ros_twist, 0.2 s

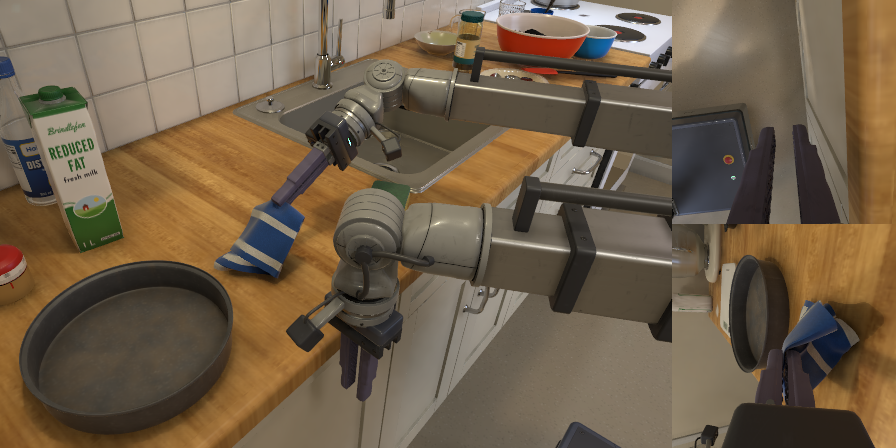R 720 326 1001, 6 88 -48, 3 -48 -88, 2. L 500 422 876, 1 0 -100, 100 -4 1, 14. Camera 282 734 1398, 51 -62 -59, -76 -65 3

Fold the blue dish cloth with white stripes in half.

right_twist: {linear: {x: -0.018, y: -0.070, z: -0.025}, angular: {x: -0.12, y: 0.09, z: -0.05}}
right_gripper: {position: 0.000}
left_twist: {linear: {x: 0.000, y: 0.000, z: 0.000}, angular: {x: 0.00, y: 0.00, z: 0.00}}
left_gripper: {position: 0.014}
